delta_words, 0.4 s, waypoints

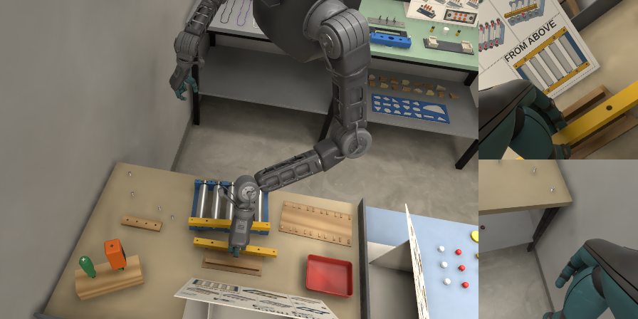R -139 1027 1161, 37 90 21, -79 43 -45, 23, tips 15 20 124, 15 73 126, 6 43 74, -10 40 66. L 54 1163 571, 1 100 3, 13 -3 99, 16, tips 15 -31 124, 24 -61 125, 6 -62 125, -10 -42 56. Base. Camera 1211, 5 78 63, 100 -6 0

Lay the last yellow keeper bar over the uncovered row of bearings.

R near 1 tipaway 0 open 1t500500500i500500500m500500500r500500500 L up 77 away 2 cw 15 close 15t502479492i498512496m499511495r500500500 B500500500
